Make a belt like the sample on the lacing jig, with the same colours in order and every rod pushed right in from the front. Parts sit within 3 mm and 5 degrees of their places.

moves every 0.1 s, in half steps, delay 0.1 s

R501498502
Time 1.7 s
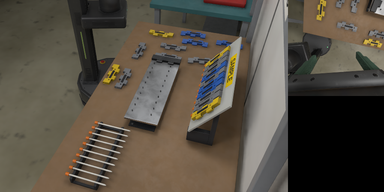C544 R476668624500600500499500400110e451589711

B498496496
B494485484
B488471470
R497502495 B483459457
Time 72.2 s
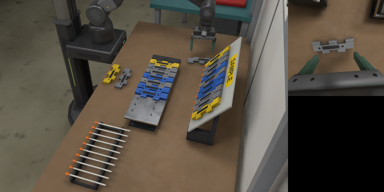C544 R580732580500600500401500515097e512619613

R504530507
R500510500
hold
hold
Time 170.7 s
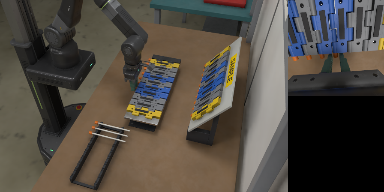C544 R484727508500600500468500405019e440602552

R419466470
R419482437
R424500409
R427510391
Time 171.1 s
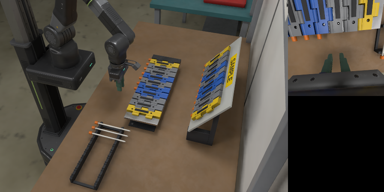C544 R467725493501600500468501405019e431599547

R430514386
R428514387
R428514387
R431514388
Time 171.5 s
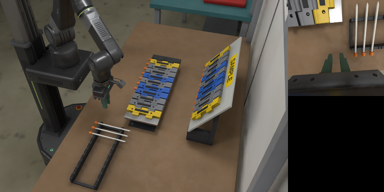C544 R454727471501600501468501405019e428604532

R431514390
R440520406
R457528433
R478526463
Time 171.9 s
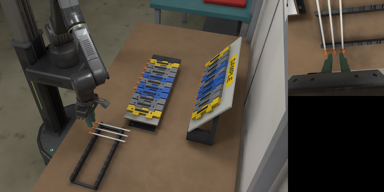C544 R441733450501600501468501405019e425611518

R490512486
R498502499
hold
hold
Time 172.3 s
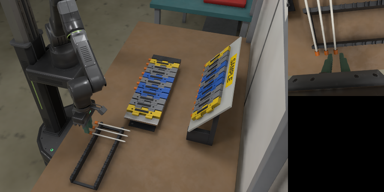C544 R441734449500600500468500405019e425613516

hold
R499498502
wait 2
R499510504
R499520504
R499526502
R499524502
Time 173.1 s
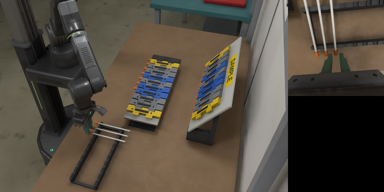C544 R441737449500600500468500405019e426614515

R499514502
hold
hold
R501498502498500501481
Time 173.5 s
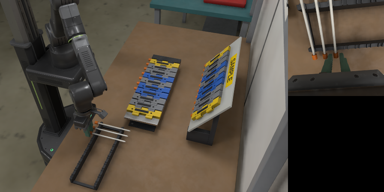C544 R441740450500600500468500405019e427615514

hold
R499498502500500500500
hold
hold
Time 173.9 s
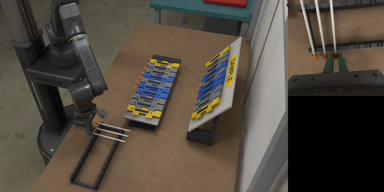C544 R441739450500600500468500405012e427615514

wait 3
R500474508
R502448522
R504438553
R506444583
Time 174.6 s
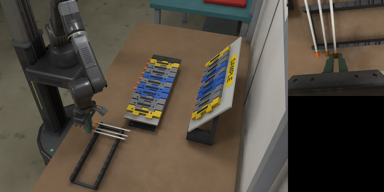C544 R441733452500600500468500405012e425609521

R507460604
R508476614
R508486616
R509490618
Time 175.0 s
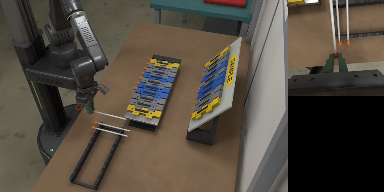C544 R443725477500600499468499405012e422599538

R509492618
R511496617
R513506610
R514518598
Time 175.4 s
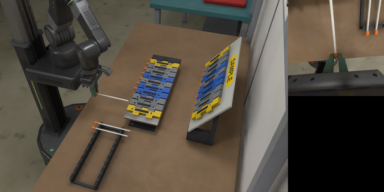C544 R445725499500600499468499405012e418594553

R513528565501500498500
R511534534
R506524513
hold
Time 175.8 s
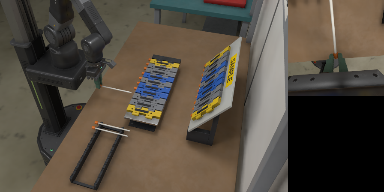C544 R447731511501600500468500405012e422594554

hold
hold
R501500502
hold
R504500501
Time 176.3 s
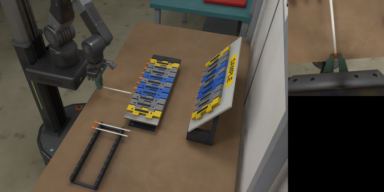C544 R448731511501600500468500405012e422594554

R510500497
R517500495501498502500
R523498492
R532498489500500500500
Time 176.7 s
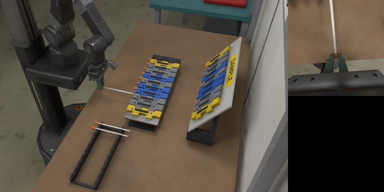C544 R451731510500600500469500405012e424595553

R546498486
R561500482
R574500476
R580500473
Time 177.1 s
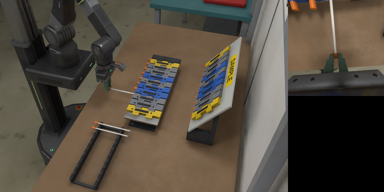C544 R461731507500600500468500405012e431598550

R580498473
R576498476
R570500477
R557500481
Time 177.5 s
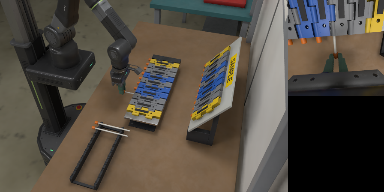C544 R480731500500600500468500405012e440603547

R538498488
R521498494
hold
hold
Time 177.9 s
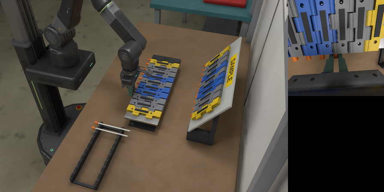C544 R485731498500600500468500405012e443605546

R501498502499500498514
R501498502499500498507
hold
hold
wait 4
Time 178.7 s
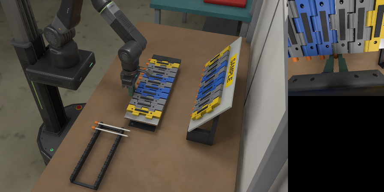C544 R486731498500600500468500405016e443605546

R494496502
R473480507
R448464508
R426462487
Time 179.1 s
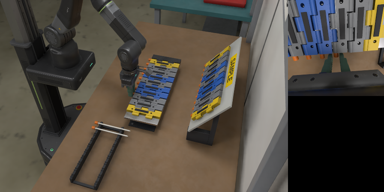C544 R481727499501600500468500405019e438602548

R414474459
R416494427
R421508407499500502500
R425516396
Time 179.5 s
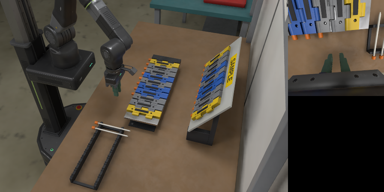C544 R465725488501600500468501405019e430601541

R424516394
R425518396
R429520403
R445526426
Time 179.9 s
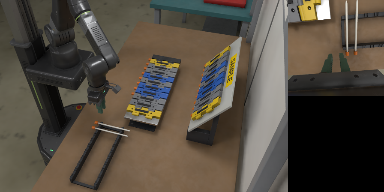C544 R450729466500600500468500405019e427606527

R464530452
R484520477
hold
hold
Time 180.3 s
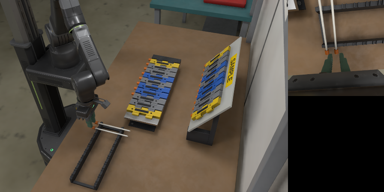C544 R443734456500600500468500405019e426610521

hold
R501510502
R501522502500502500500
R499528502
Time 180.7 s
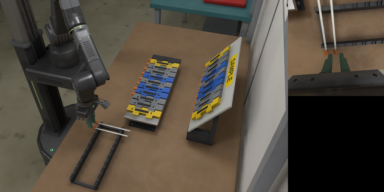C544 R443735456500600500468500405019e427611519

R499526502
R499514502
hold
hold
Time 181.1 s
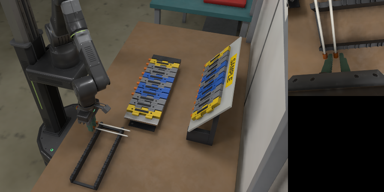C544 R443740456500600500467500405019e428613518

R499500502500500500481
hold
hold
hold
hold
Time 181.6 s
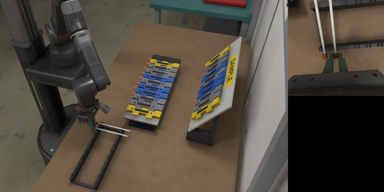C544 R443740456500600500467500405012e428613517

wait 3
R499468513
R500440531
R500430568
R498442602
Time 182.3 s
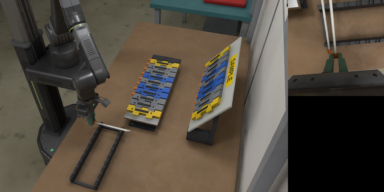C544 R443730463500600500467500405012e425606526

R498460623
R500480631
R501498628
R503512619
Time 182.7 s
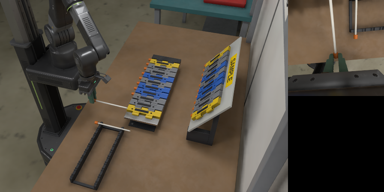C544 R443726493500600499467499405012e420596545

R506526585
R509536549
R505526519
R502510506
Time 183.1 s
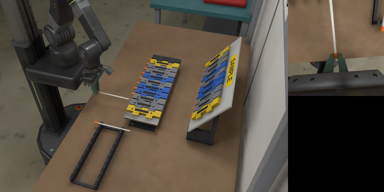C544 R444731502500600500467500405012e422596549

R501500502499498498500
hold
R499498502500500500500
hold
R500498500
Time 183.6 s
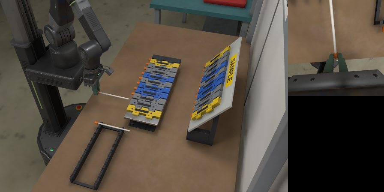C544 R444731502500600500468500405012e422596549

R506500498
R512500497
R519500495
R527498491
